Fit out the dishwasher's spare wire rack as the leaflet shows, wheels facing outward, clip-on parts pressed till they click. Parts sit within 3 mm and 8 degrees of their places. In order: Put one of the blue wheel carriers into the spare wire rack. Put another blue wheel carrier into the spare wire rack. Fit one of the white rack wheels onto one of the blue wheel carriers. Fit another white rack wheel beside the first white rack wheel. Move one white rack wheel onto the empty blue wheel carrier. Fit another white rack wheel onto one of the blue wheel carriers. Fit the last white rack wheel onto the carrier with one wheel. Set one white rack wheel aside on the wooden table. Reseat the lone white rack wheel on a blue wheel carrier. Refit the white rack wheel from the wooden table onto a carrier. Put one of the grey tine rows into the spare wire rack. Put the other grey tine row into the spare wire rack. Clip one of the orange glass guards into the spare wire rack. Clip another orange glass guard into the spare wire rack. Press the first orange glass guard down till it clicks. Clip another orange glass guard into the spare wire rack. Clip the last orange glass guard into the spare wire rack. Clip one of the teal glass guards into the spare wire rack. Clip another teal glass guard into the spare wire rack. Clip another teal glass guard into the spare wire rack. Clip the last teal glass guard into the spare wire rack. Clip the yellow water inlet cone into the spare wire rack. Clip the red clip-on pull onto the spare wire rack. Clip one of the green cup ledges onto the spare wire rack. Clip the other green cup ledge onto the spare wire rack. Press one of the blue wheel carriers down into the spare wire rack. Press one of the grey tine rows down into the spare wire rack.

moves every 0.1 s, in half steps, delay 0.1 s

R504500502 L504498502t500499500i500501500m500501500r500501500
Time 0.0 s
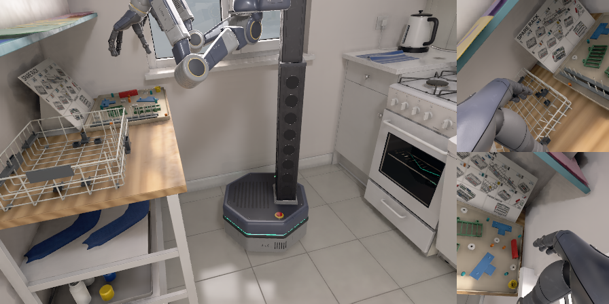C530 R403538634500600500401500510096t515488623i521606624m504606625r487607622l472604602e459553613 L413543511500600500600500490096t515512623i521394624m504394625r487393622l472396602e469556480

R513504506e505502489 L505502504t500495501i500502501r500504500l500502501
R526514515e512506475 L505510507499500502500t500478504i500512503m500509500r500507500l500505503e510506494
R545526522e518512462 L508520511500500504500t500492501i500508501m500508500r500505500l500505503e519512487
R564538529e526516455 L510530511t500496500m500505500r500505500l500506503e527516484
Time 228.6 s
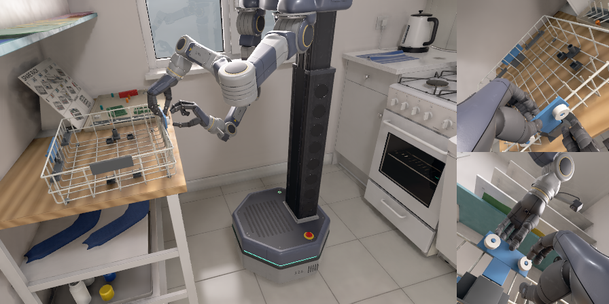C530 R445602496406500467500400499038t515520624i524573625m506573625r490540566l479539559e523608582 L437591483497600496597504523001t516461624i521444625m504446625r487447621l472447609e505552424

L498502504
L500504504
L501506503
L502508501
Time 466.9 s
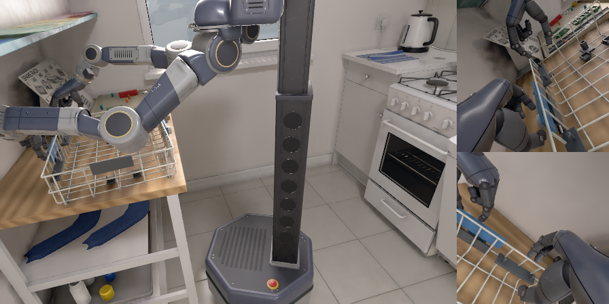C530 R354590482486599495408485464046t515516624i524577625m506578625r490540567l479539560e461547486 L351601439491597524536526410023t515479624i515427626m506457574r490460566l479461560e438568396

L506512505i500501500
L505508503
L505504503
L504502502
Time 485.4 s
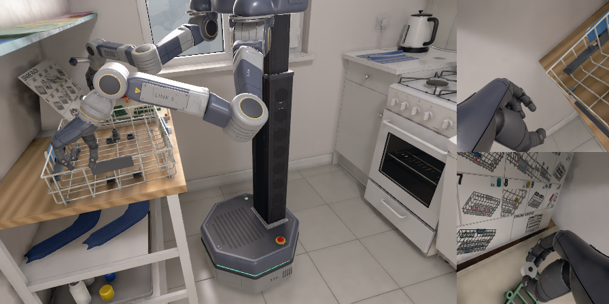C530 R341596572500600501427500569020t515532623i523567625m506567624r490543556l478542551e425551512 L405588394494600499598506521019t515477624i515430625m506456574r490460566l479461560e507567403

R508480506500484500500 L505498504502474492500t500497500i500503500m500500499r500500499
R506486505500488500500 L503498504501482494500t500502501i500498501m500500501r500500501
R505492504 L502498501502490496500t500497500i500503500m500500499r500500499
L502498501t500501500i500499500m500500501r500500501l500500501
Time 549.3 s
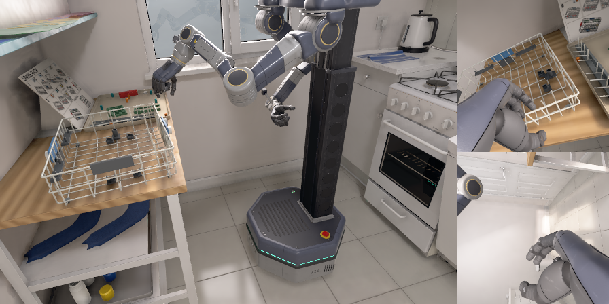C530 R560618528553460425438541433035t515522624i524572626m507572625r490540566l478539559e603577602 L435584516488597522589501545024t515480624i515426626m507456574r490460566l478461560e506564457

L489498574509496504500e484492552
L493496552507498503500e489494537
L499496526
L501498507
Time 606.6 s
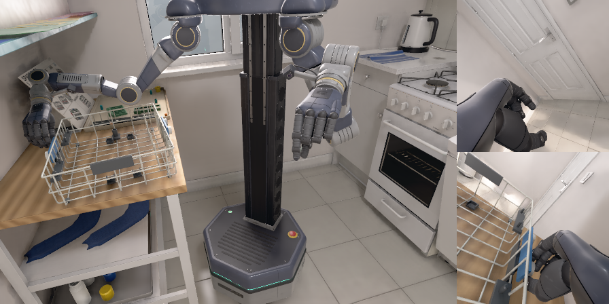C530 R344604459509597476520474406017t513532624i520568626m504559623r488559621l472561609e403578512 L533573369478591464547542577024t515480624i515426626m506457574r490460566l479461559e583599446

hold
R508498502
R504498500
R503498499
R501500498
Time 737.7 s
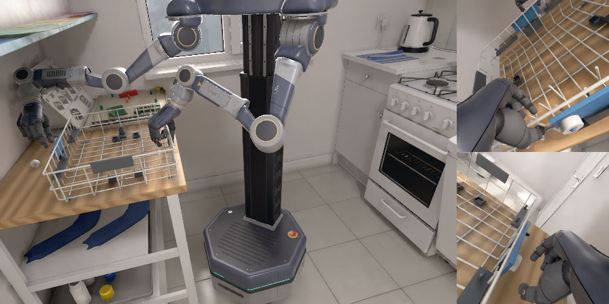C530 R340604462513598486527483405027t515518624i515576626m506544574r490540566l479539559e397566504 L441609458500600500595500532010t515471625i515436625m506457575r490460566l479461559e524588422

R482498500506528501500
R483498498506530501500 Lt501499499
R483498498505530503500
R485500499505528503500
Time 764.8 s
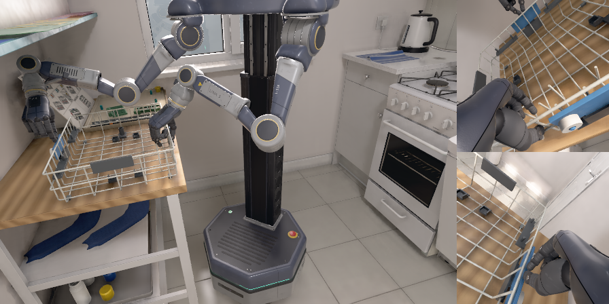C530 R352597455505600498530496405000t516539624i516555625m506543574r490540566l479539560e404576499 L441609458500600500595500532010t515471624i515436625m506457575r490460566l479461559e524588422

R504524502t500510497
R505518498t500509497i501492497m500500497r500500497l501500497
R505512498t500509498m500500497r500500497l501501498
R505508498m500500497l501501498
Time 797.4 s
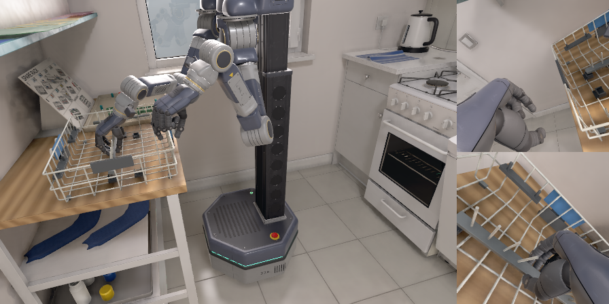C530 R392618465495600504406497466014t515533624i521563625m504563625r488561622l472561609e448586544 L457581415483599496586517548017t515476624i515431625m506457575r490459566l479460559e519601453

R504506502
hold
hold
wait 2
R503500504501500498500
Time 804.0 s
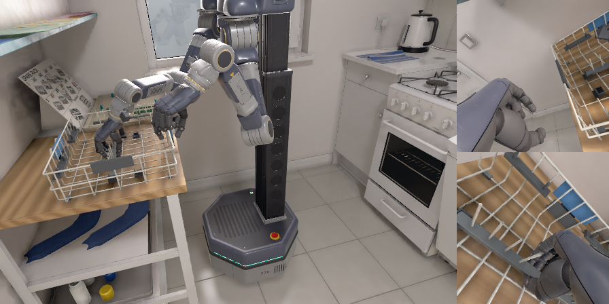C530 R391622465504600507406506466012t514533624i521560625m504560623r488559621l472559609e447582541 L457581416483598496586517548017t515476624i515431625m506457575r490459566l479460559e519601453

R506502505t502520494i500491497m500498500
R505498503m500497499
R505494503
R505492504t502519493i499489496
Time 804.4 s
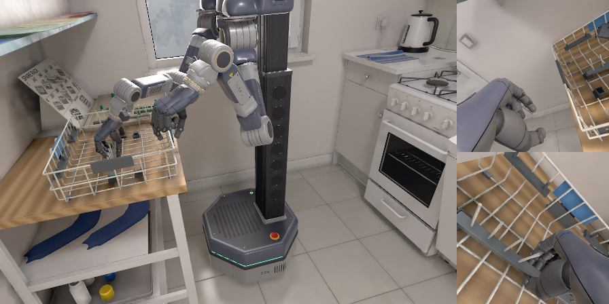C530 R392622465505600508406507467013t515533624i521561625m504561624r488560622l472559609e447583541 L457581415483599496586517548017t515476624i515431625m506457575r490459566l479460559e519601453

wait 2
R504496502
Rt501517494m500494498
hold
R503490504
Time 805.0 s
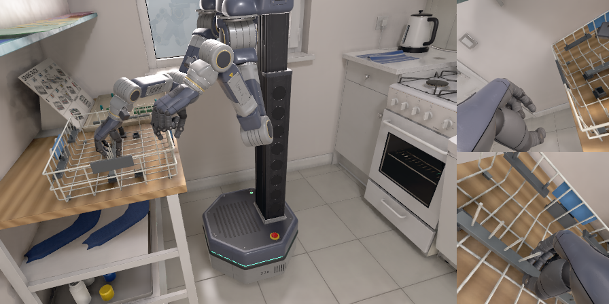C530 R392621465505600508406507466013t515534624i521562625m504562625r488561622l472559609e447582541 L457581415483599496586517548017t515476624i515431625m506457575r490459566l479460559e519601453

R503482504
R505476504
R508476506
R524480509
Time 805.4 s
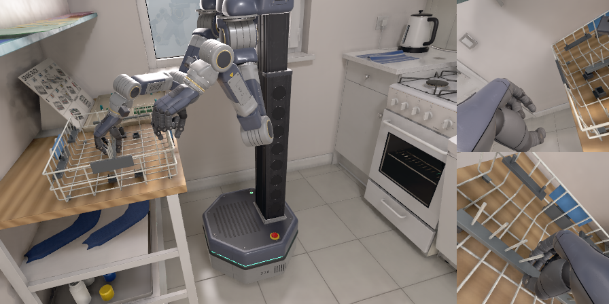C530 R392618465505600508406507466013t515533624i521561625m504561625r487561622l472559609e447582541 L457581415483598496586517548017t515476624i515431625m506457575r490459566l479460559e519601453

R543488516
R558492521t503519493i500491497
R572500526t503517494i499489497m501492496
R571502523t503515495i499487496m501490496r501492497
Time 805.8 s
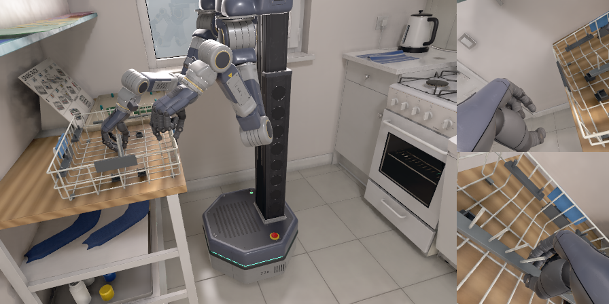C530 R400616468504600507406507466013t514535624i521563625m504564626r487564623l472559609e449586543 L456582415484599496586516548017t515476624i515431625m506457575r490459566l479460559e519601453

R559504520
R543510512
R526512506
R516510503
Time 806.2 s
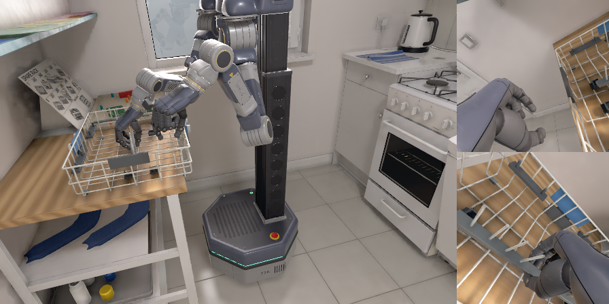C530 R409617471504600507406506466013t514535624i521563626m504564625r488564622l472559609e454591547 L457581415483599496586517548017t515476624i515431625m506457575r490459566l479460559e519601453

R513506504i500486496m500490496r501494498
hold
hold
R507502503501502498500
R500502500501504498500
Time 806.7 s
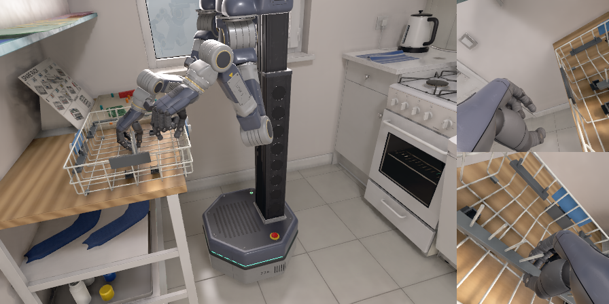C530 R409617471504600508406507467013t515535624i522563626m504564625r488564622l472559609e454592547 L457581415483599496586517548017t515476624i515431625m506457575r490459566l479460559e519601453

R494500499501506498500
R490498497500508500500
R489496499t502517494i499489496r500496499
R489496499500504500500
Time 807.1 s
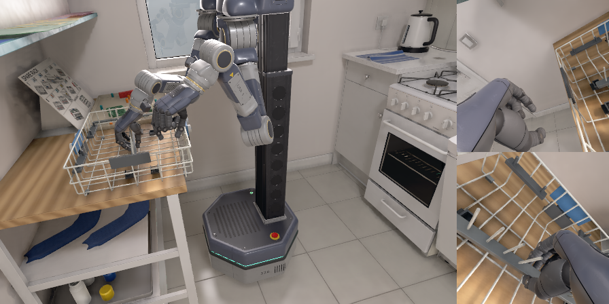C530 R408617471505600508405507471013t514533624i521560625m504561625r488562621l472559609e454590546 L457581415483598496586517548017t515476624i515431625m506457575r490459566l479460559e519601453

R492496498498504499500
R496496500498504499500
hold
hold
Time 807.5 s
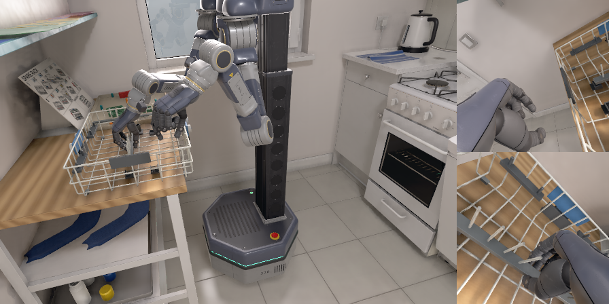C530 R406617470506600507404508473013t515533624i521560625m504561625r488561621l472559609e453589545 L457581415483599496586517548017t515476624i515431625m506457575r490459566l479460559e519601453

hold
R502494501505500503500
R502492501510500503500
R503490499512500503500
R503490499510500503500
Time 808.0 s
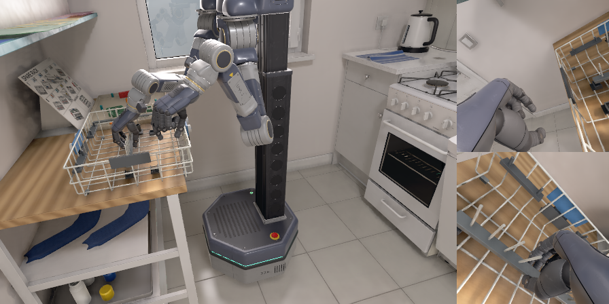C530 R406616470505599511404508473013t515533624i521561625m504561624r488560621l472559609e452588543 L457581415483599496586517548017t515476624i515431625m506457575r490459566l479460559e519601453

R502488501505500503500
R501488503
hold
hold
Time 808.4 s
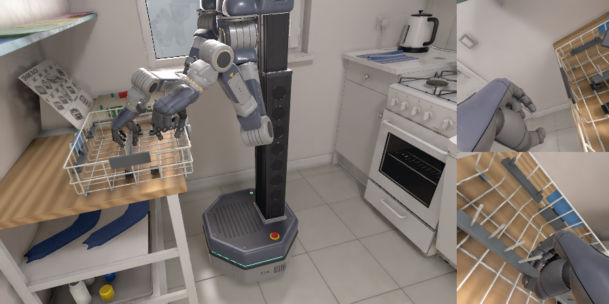C530 R406614470503599516404507474013t515533624i521561625m504561624r488560621l472559609e452586541 L457581415483599496586517548017t515476624i515431625m506457575r490459566l479460559e519601453

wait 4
R501500503
hold
hold
Rt501519493m500493496r500499500
R503498504
R513496506499500502500
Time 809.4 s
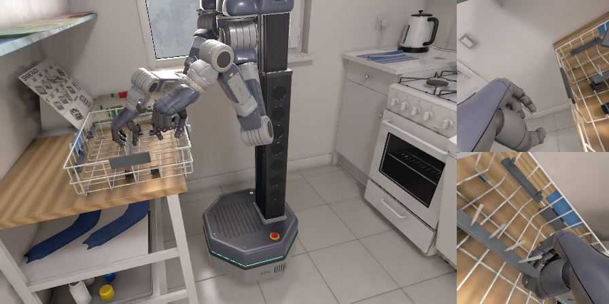C530 R406614470503599516404507474013t515533624i521561625m504561624r488560621l472559609e452586541 L457581415483599496586517548017t515476624i515431625m506457575r490459566l479460559e519601453

R524494509498500504500
R541498511497498507500
R555500515495498511500
R562502519494500513500
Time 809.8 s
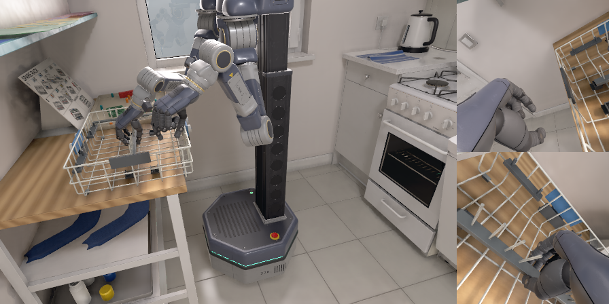C530 R411614471501599514404504473012t515533624i521561625m504561624r488560622l472559609e454589544 L457581415483599496586517548017t515476624i515431625m506457575r490459566l479460559e519601453

R558504521494500513500
R546506515496498509500
R531508510497500505500
R517512506
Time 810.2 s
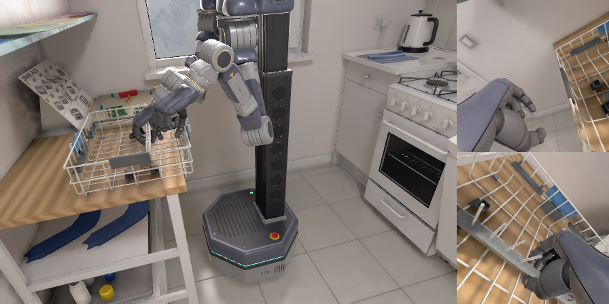C530 R422615475492599510404495472012t515533624i521561625m504561624r488560622l472559609e460596550 L457581416483599496586517548017t515476624i515431625m506457575r490459566l479460559e519601453

R507512503500500500500
R501506503
Rt500518494
hold
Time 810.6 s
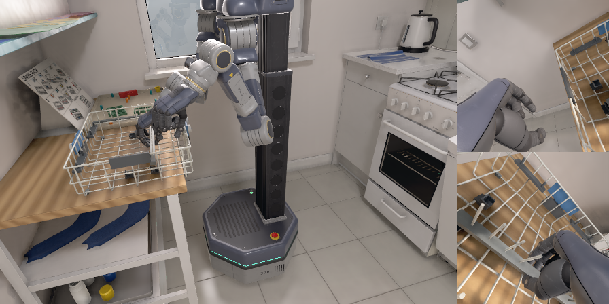C530 R424617475491599509404494473012t515533624i521561625m504561624r488560622l472559609e461597551 L457581415483599496586517548017t515476624i515431625m506457575r490459566l479460559e519601453

hold
R500502500
R501506498
R503508499
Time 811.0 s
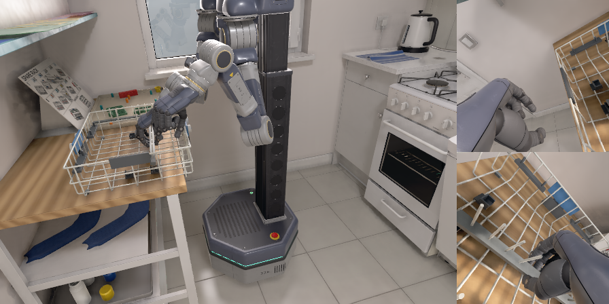C530 R424618475491599509404494473013t515533624i521561625m504561624r488560622l472559609e461597551 L457581415483599496586517548017t515476624i515431625m506457575r490459566l479460559e519601453

R504506502
R504504502
R504502502
R505500503501498498500
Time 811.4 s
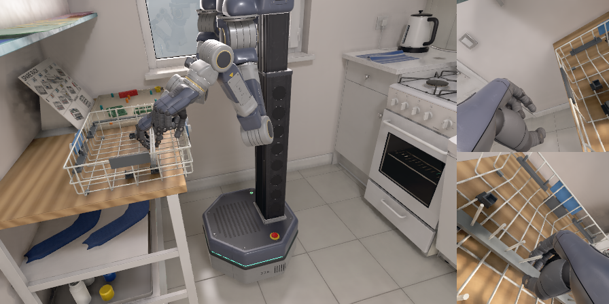C530 R425620475491599509404494473013t515533624i521561625m504561624r488560622l472559609e462597552 L457581415483599496586517548017t515476624i515431625m506457575r490459566l479460559e519601453

R505500503500498496500
R502500501501500494500
R502500501502500492500
R502502501503500490500
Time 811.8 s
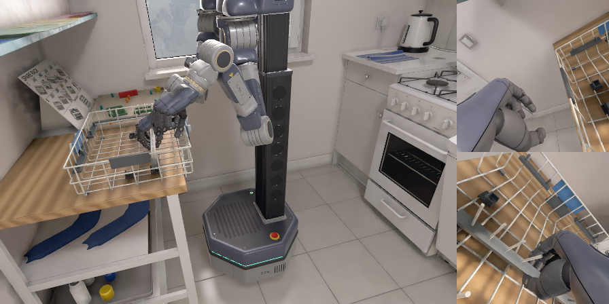C530 R425620475494599510404497472013t515533624i521561625m504561624r488560622l472559609e462597551 L457581415483599496586517548017t515476624i515431625m506457575r490459566l479460559e519601453

R502502501503500488500
R502502501502500492500
R504500502
hold
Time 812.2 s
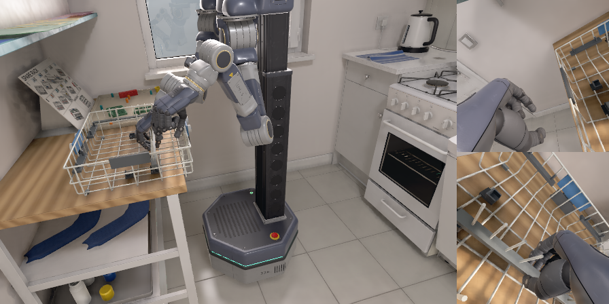C530 R425621475501599512404504472013t515533624i521561625m504561624r488561622l472559609e461596550 L457581415483599496586517548017t515476624i515431625m506457575r490459566l479460559e519601453

hold
R501500503502500496500
R498500504505500494500
R498502504
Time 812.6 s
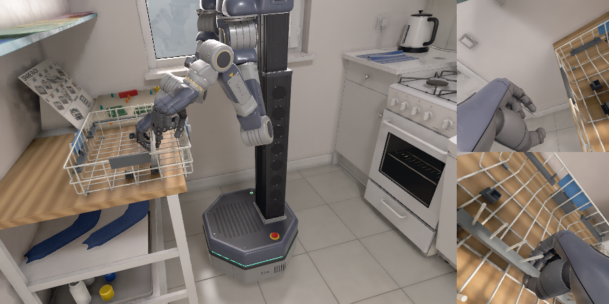C530 R425621475502599512404505472013t515533624i521561625m504561624r488561622l472559609e460595550 L457581415483599496586517548017t515476624i515431625m506457575r490459566l479460559e519601453

R499506502
R499508502
R499508502
R501508503
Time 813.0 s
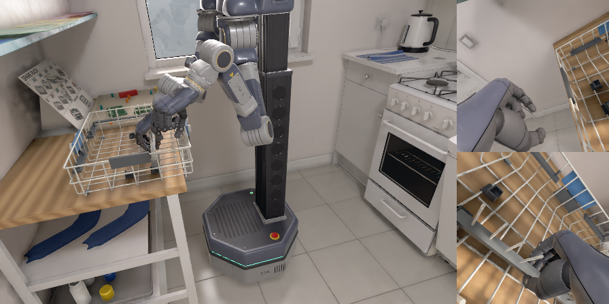C530 R425622475504599514404507472013t515533624i521561625m504561624r488561622l472559609e460595549 L457581415483599496586517548017t515476624i515431625m506457575r490459566l479460559e519601453

R501510503
hold
hold
R501514503t501523492i499488496m501492497r500498500
R501518503t503534484i499481493m501489495r500497499
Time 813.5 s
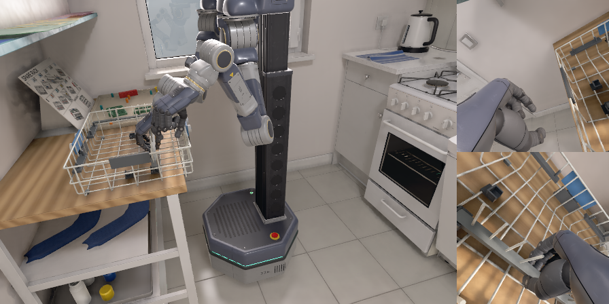C530 R424622475503599513404507472012t514533624i521560625m504560623r488560622l472559609e460595549 L457581416483598496586517548017t515476624i515431625m506457575r490459566l479460559e519601453

R501522503t504536482i499481492m501489494r500496499
R502526505
R500528504t506537481i500481492m500493498r500495498
R500530504t506537482
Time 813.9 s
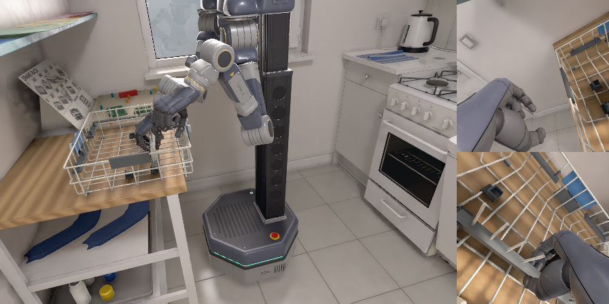C530 R424623474503599513404506472011t514533624i520559625m505559622r488559621l472559609e460595549 L457581416483598496586517548017t515476624i515431625m506457575r490459566l479460559e519601453

hold
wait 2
R502522505t505533486i498485494m500495499r501497499
R502514505t504530487i498486495
R503508504t504528488i499487495m500496499r500498499
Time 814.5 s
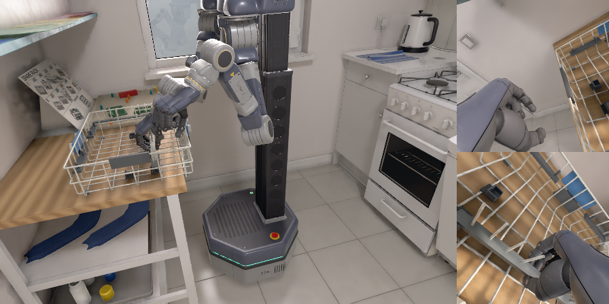C530 R424623475503599513404506472011t514532624i522559625m504559623r487559621l472559609e460595549 L457581416483598496586517548017t515476624i515431625m506457575r490459566l479460559e519601453

R503500504t503524491i500489496m500497499
R502496505t503522492
R503494504i499489496
R503492504
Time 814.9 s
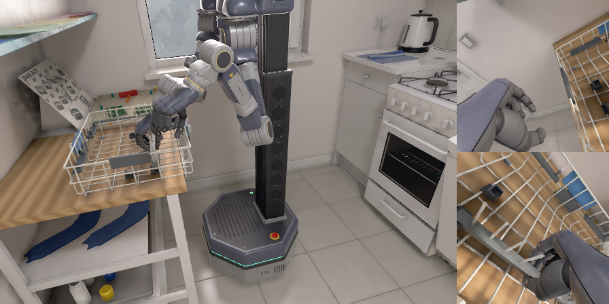C530 R424622475504599514404507472012t515533624i522560625m504560624r487560621l472559609e460595549 L457581415483599496586517548017t515476624i515431625m506457575r490459566l479460559e519601453

R501490503
hold
hold
hold
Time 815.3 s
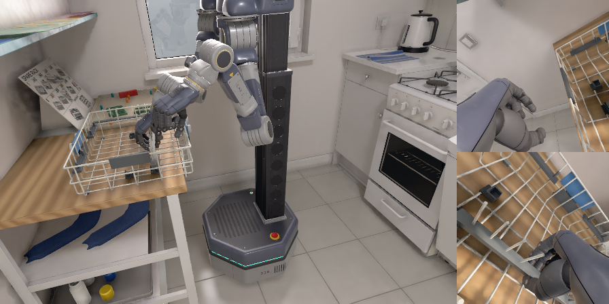C530 R424621475504599514404507472012t515533624i521560625m504560624r487560621l472559609e460595549 L457581415483599496586517548017t515476624i515431625m506457575r490459566l479460559e519601453

R501502503
R501506503
R503508504
R501506503
R497504501
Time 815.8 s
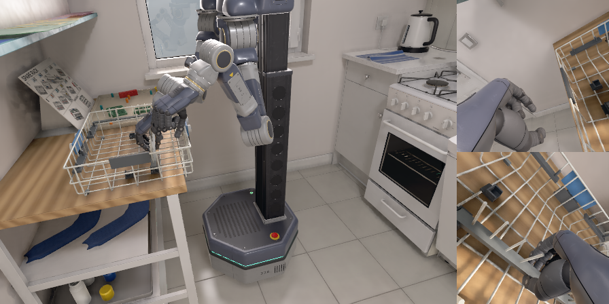C530 R424622475504599514404507472012t515533624i521560625m504560624r487560621l472559609e460595549 L457581415483599496586517548017t515476624i515431625m506457575r490459566l479460559e519601453

R494502499
R487502498
R481502498
R473502496t502524492i499491497r501500500
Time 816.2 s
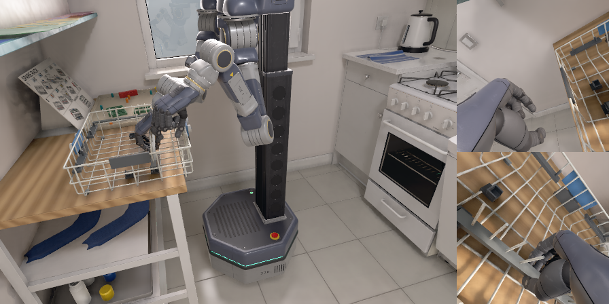C530 R424622475504599514404508472013t515531624i521559624m504559623r487558621l472559609e460595549 L457581416483598496586517548017t515476624i515431625m506457575r490459566l479460559e519601453

R465500494i500493498m500499500r501500500
R457500493t503527491i500493498
R452500493
R452500494
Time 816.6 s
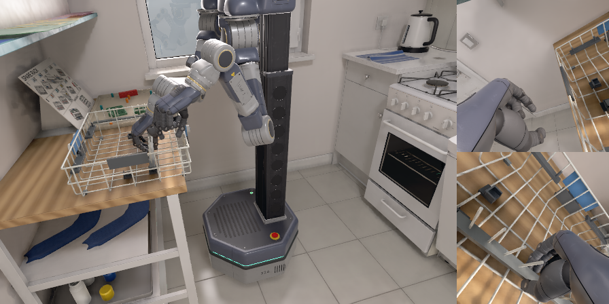C530 R420622473504599515404508472015t514525625i521554623m504557623r488558620l472559609e458593547 L458581416483598496586517548017t515476624i515431625m506457575r490459566l479460559e519601453

R454500494
R454500494
R458500495
R461498497t503532490
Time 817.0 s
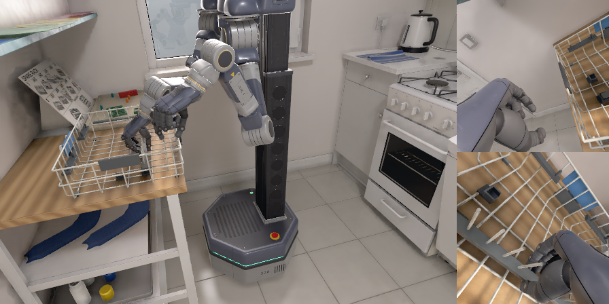C530 R414623472505599515404509472016t514524626i521552623m504557623r488558620l472559609e456591545 L457581416483598496586517548017t515476624i515431625m506457575r490459566l479460559e519601453

R470498499
Rt502526492i499492496
R496500503
R498500504
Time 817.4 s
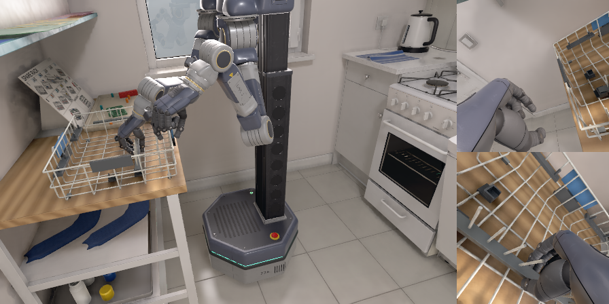C530 R410622471504599514404508472013t514528625i521555624m504557623r488558620l472559609e454590545 L457581415483599496586517548017t515476624i515431625m506457575r490459566l479460559e519601453

R499500502i500490496m500499499
Rt503524492
R498500504
hold
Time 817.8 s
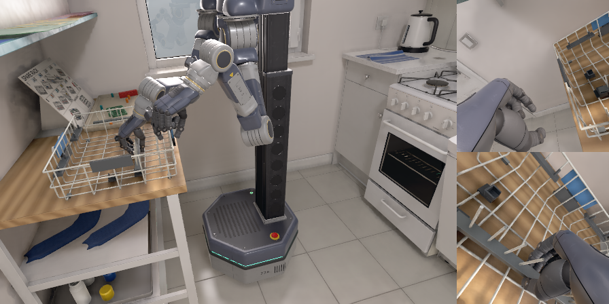C530 R410622471504599514404508472013t514529625i521557624m504558623r488558620l472559609e455590545 L457581415483599496586517548017t515476624i515431625m506457575r490459566l479460559e519601453

hold
R501498503t502518495i499492497m500498500
Rt500506499i500497499m500499500
R501496503t500499500i500501500m500501500r500501500l500501500
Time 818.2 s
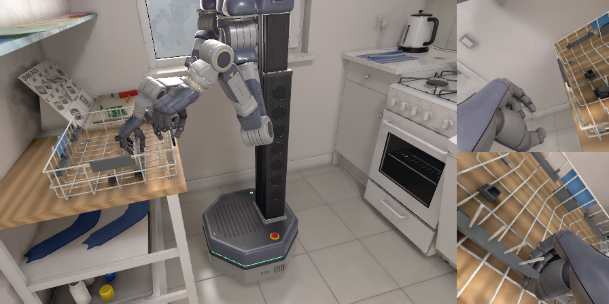C530 R410622471504599514404507472013t515529625i521557624m504558623r488558620l472559609e455590545 L457581415483599496586517548017t515476624i515431625m506457575r490459566l479460559e519601453

Rt500498500i500502500m500502500r500502500l500503500
Rt500497500i500503500m500504500r500504500l500504500
Rt500496499i500504500m500505500r500505500l500505500
R502498501t500492499i500510501m500511501r500511501l501511500
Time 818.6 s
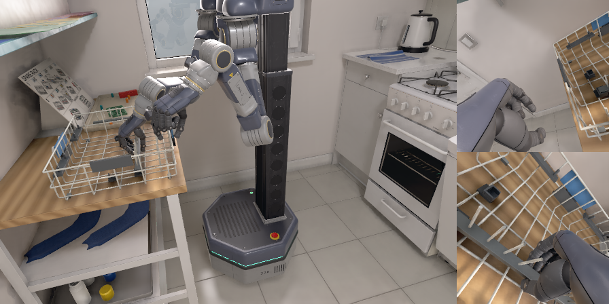C530 R410622472504599514404507472019t515526625i521560624m504561623r488561620l472562609e455590545 L457581415483599496586517548017t515476624i515431625m506457575r490459566l479460559e519601453

Rt500495499i500510501r500510501l500510500
Ri500508501m500507502r499508501l500509500
Rt501500500
R501496503t501501500m500502501
